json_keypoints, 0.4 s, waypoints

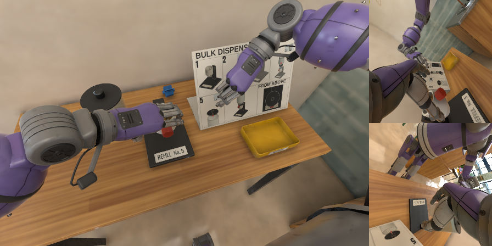R 402 -266 1019, 34 29 -89, -66 75 0, 33, tips 15 14 124, 15 80 125, 6 44 74, -10 40 66. L 359 -54 1020, 35 -33 -88, 8 94 -33, 96, tips 15 14 121, 21 -105 124, 4 -105 125, -12 -108 121. Base. Head -22 55. Camera 119 -27 1375, 54 -21 -82, -37 -93 0
{"right": {"points": [361.1, -300.8, 1126.4, 419.5, -285.6, 1019.3, 384.5, -245.5, 1019.2], "thumb": [15.2, 13.7, 124.3], "index": [14.8, 80.4, 125.0], "middle": [5.8, 43.5, 73.9], "ring": [-9.8, 40.2, 65.9]}, "left": {"points": [316.9, -13.6, 1125.2, 363.3, 1.1, 1001.2, 354.4, -108.2, 1039.1], "thumb": [15.1, 14.3, 121.5], "index": [21.0, -104.7, 124.4], "middle": [4.0, -105.0, 124.6], "ring": [-12.0, -107.9, 121.3]}, "base": [0.0, 0.0, 0.000], "head": [-0.380, 0.953]}

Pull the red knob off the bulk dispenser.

{"right": {"points": [361.2, -300.5, 1126.5, 419.6, -285.4, 1019.4, 384.5, -245.1, 1019.3], "thumb": [15.3, 13.6, 124.3], "index": [14.8, 80.5, 125.0], "middle": [5.8, 43.5, 74.0], "ring": [-9.8, 39.6, 66.1]}, "left": {"points": [317.2, -13.6, 1125.4, 362.7, -10.7, 1005.4, 355.7, -96.3, 1035.1], "thumb": [15.0, 11.3, 123.3], "index": [15.0, -105.5, 123.8], "middle": [6.3, -44.1, 78.4], "ring": [-9.9, -40.6, 68.4]}, "base": [0.3, 0.4, 0.000]}
